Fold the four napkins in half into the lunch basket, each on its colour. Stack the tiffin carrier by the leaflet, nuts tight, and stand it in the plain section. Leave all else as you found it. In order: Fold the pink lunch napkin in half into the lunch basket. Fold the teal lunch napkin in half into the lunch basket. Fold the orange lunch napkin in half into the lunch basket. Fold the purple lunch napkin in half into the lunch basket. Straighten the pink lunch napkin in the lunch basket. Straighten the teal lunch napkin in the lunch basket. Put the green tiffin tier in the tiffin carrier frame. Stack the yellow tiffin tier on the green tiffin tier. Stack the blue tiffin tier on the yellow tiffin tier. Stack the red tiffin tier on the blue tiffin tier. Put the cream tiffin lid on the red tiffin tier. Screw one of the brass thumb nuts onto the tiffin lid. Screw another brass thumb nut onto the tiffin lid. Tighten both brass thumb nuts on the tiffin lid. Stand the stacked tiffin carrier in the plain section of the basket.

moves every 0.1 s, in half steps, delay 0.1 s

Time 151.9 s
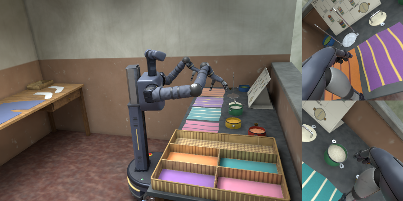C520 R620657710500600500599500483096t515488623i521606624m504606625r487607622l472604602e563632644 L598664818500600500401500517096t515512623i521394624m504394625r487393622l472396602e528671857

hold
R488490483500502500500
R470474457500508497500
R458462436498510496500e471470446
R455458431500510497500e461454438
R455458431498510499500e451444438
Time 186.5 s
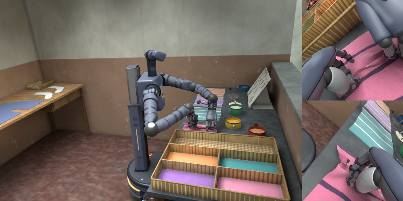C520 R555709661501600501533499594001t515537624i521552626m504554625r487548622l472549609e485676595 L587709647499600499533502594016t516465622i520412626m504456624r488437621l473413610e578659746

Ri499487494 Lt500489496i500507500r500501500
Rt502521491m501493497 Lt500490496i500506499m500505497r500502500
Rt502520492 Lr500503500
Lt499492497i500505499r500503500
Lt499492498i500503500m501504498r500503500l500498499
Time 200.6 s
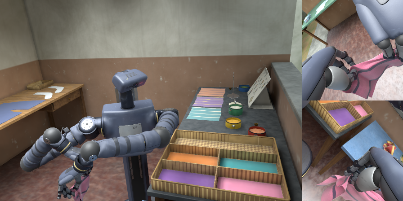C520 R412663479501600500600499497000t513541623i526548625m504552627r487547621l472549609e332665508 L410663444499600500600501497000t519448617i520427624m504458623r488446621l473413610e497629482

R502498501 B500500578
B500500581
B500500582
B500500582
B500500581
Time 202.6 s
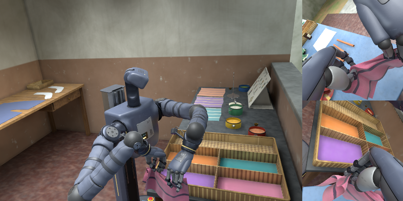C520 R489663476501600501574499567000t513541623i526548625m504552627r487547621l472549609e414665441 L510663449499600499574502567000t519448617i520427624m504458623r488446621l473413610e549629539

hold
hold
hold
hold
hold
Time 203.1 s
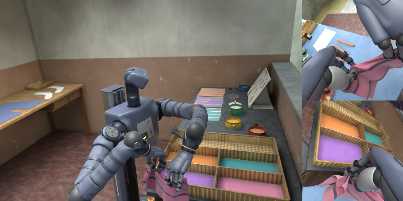C520 R489663476501600501574499567000t513541623i526548625m504552627r487547621l472549609e414665441 L510663449499600499574502567000t519448617i520427624m504458623r488446621l473413610e549629539

hold
hold
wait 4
R531500506498494499500 L536500512498494499500e524486521
R562502511498490496500 L570502523498490496500e547482541
R580504517498488496500 L593504530498488496500e555490547
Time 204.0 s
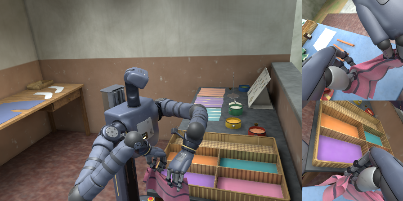C520 R490663476502600501573498568000t513541623i526548625m504552627r487547621l472549609e417666440 L512663449499600499573501568000t519448617i520427624m504458623r488446621l473412610e551628540

R580504517496488495500 L590506530498488496500e552498547
R574504515496488495500 L583506530498488496500e548508546
R573502513496488495500 L582502527498488496500
R578504513496488495500 L585502527498486496500
R581504516496488495500 L588500529496486495500
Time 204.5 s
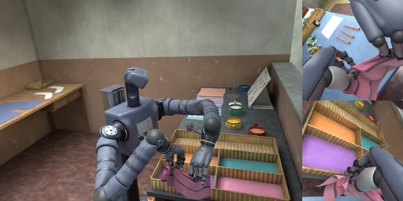C520 R511664480505600498565498576000t513541623i526547625m504552627r487547621l472549609e441669440 L536664457503600497565500576000t519448617i520427624m504458623r488446621l473412610e564627552

R578506519496488495500 L587502531496488495500
R577504518496488495500 L586504529498488496500
R575504517496488495500 L584506528498488496500e525500539
R574504515496488495500 L584506531498488496500
R575504514498488493500 L586504532496488495500
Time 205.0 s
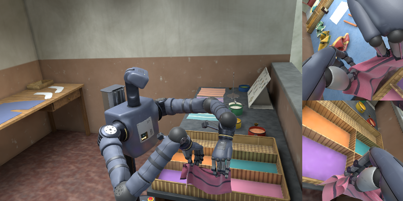C520 R533666484509600496556498583000t513541623i526547625m504552627r487547621l472549609e461668444 L560665465508600494556500583000t519448617i520427624m504458623r488446621l473412610e573629564

R575502514498488493500 L587504531496488495500
R575502514498488496500 L585502527499488494500
R573502513496486495500 L584502525499488494500
R573502513496488495500 L584500525496488495500e510500523
R575500514496488495500 L584500528496486495500e509498524
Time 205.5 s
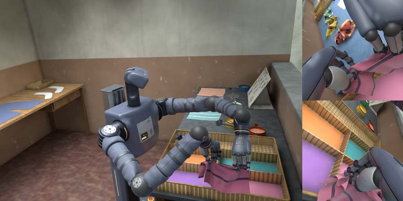C520 R553666488514599495545498589000t513541623i526547625m504552627r487547621l472549609e477664452 L583666472513599493546500589000t519448617i520427624m504458623r488446621l473412610e578631572

R576500515498488493500 L584500528496486495500e508500519
R576500515498488493500 L586502529498488496500e506504515
R576502515496488495500 L586504529498488496500
R571504516496488495500 L582504527498488496500
R544504511 L552502517498492496500
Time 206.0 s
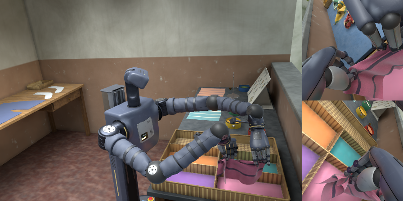C520 R574667491518598495534498594000t512541623i526547625m504552627r487547621l472549609e492657462 L606666480517598492535501594000t519448617i520427624m504458623r488446621l473412610e580631577

hold
hold
hold
hold
L502500501
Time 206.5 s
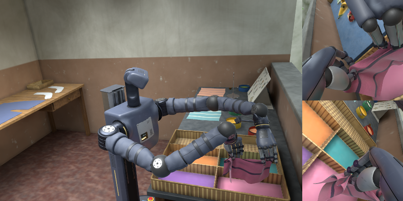C520 R580667493520598495532499595000t512541623i526547625m504552627r487547621l472549609e496654466 L613667482519598492532501595000t519448617i520427624m504458623r488446621l473412610e580632577

R502500501
L500498500
hold
hold
hold
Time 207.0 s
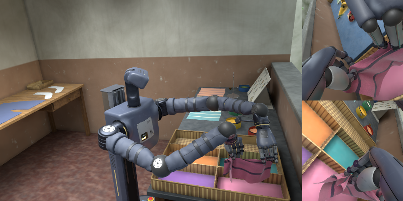C520 R580667493520598495532499595000t512541623i526547625m504552627r487547621l472549609e496654466 L613666482519598492532501595000t519448617i520427624m504458623r488446621l473412610e580632577

hold
hold
hold
hold
hold
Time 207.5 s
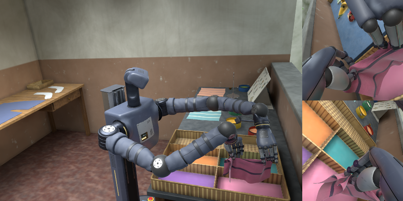C520 R580667493520598495532499595000t512541623i526547625m504552627r487547621l472549609e496654466 L613666482519598492532501595000t519448617i520427624m504458623r488446621l473412610e580632577

hold
hold
hold
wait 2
R506510512 L504510511
R509522524 L509522522
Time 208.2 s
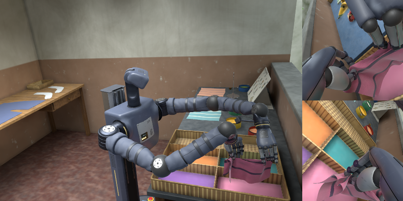C520 R580667493520598495532499595000t512541623i526547625m504552627r487547621l472549609e496654466 L613667482519598492532501595000t519448617i520427624m504458623r488446621l473412610e580632577

R511528528 L512528527
R512526527 L512526527
R511526526 L510524523
R509524524 L509526522
R508524519 L510526517
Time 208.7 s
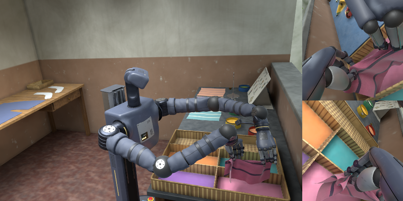C520 R583674499520598495532499595000t512541623i526547625m504552627r487547621l472549609e498658470 L616673488519598492532501595000t519448617i520427624m504458623r488446621l473412610e582636584

R505522514 L508522513
R504520511 L504520511
R503520510 L503520510e504504508
R502522511 L503518510e503502510
R501520508 L503518510
